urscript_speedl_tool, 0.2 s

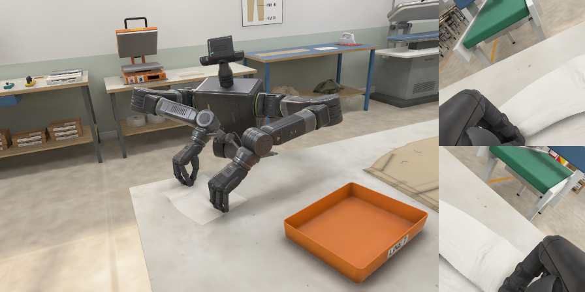R -140 541 960, -2 99 -17, -80 -11 -59, 0, tips 16 36 123, 21 44 123, 6 45 124, -12 47 122, -28 49 109. L -36 541 821, -16 99 3, 80 11 59, 0, tips 16 -46 123, 22 -52 126, 5 -44 124, -13 -47 122, -28 -49 110. Camera 1407, -2 39 92, 100 6 0

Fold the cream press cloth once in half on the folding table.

speedl(in_tool([0.004, 0.006, -0.023, 0.00, 0.00, 0.00]), a=5) # right
rq_move(254) # right
set_thumb([-0.005, -0.057, 0.026]) # right
set_index([0.008, 0.061, 0.025]) # right
set_middle([-0.003, 0.044, 0.009]) # right
set_ring([-0.005, 0.030, 0.003]) # right
set_little([-0.005, 0.030, 0.003]) # right
speedl(in_tool([0.003, 0.000, -0.023, 0.00, 0.00, 0.00]), a=5) # left
rq_move(255) # left
set_thumb([-0.005, 0.070, 0.035]) # left
set_index([0.004, -0.065, 0.025]) # left
set_middle([-0.002, -0.050, 0.012]) # left
set_ring([-0.002, -0.038, 0.005]) # left
set_little([-0.005, -0.033, 0.003]) # left
